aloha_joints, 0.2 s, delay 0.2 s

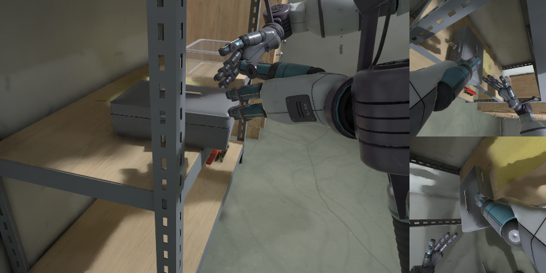R joints 13 29 2 87 101 -79 18, 423 -240 596, -38 93 1, 73 30 -61, 33, tips 72 128 92, 37 173 125, 6 189 126. L joints 3 37 -29 111 107 -27 14, 331 7 626, -16 -99 0, -86 14 49, 35, tips 74 -128 92, 38 -177 119, 6 -190 125. Torso joints 418. Camera 359 517 757, 22 -86 -45, -96 -27 4
[0.056, 0.643, -0.513, 1.931, 1.875, -0.463, 0.237, 0.30, 0.074, -0.128, 0.092, 0.038, -0.177, 0.119, 0.006, -0.190, 0.125, 0.229, 0.503, 0.037, 1.526, 1.757, -1.382, 0.316, 0.28, 0.072, 0.128, 0.092, 0.037, 0.173, 0.125, 0.006, 0.189, 0.126, 0.418]

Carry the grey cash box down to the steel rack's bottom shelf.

[0.075, 0.616, -0.508, 1.884, 1.888, -0.491, 0.212, 0.30, 0.073, -0.128, 0.091, 0.038, -0.177, 0.120, 0.006, -0.190, 0.126, 0.259, 0.495, 0.022, 1.496, 1.748, -1.380, 0.312, 0.28, 0.072, 0.128, 0.091, 0.038, 0.176, 0.121, 0.006, 0.190, 0.126, 0.418]
